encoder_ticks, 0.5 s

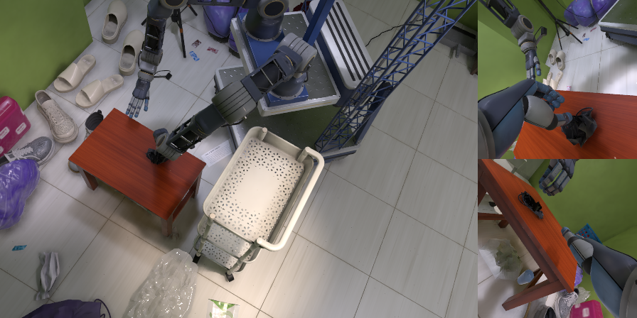R joints 5 77 4 95 -65 -46 7, 717 -14 382, 15 23 -96, 53 80 27, 25, tips 46 87 62, 22 121 81, 3 129 86, -15 122 82. L joints 37 69 23 92 24 36 -130, 668 202 436, 0 0 -100, -11 99 0, 21, tips 13 -22 104, 18 -56 105, 4 -56 106, -11 -57 102. Torso joints 257. Camera 794 878 1842, -25 -35 -90, -95 28 16
2105,2919,2094,3133,1306,1529,2128,25,46,87,62,22,121,81,3,129,86,-15,122,82,2463,2837,2307,3093,2316,2454,567,21,13,-22,104,18,-56,105,4,-56,106,-11,-57,102,257

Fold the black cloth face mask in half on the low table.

2105,2919,2094,3133,1306,1529,2128,25,46,87,62,22,121,81,3,129,86,-15,122,81,2429,2840,2296,3070,2319,2446,600,21,13,-22,105,18,-56,105,4,-56,106,-11,-57,102,257
